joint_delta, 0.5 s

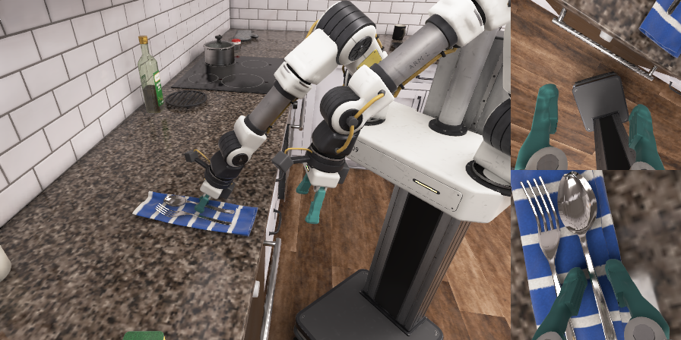R joints -26 51 -34 107 19 10 36, 518 -270 20, 32 -35 -88, -74 -67 0, 20. L joints -18 17 9 117 -3 35 -1, 419 -7 152, 18 -11 -98, -50 -86 1, 72. Torso joints 743. Camera 785 332 557, -48 -67 -56, -81 58 0

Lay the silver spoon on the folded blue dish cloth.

R474455472528489521498500 L500499500501500500500500
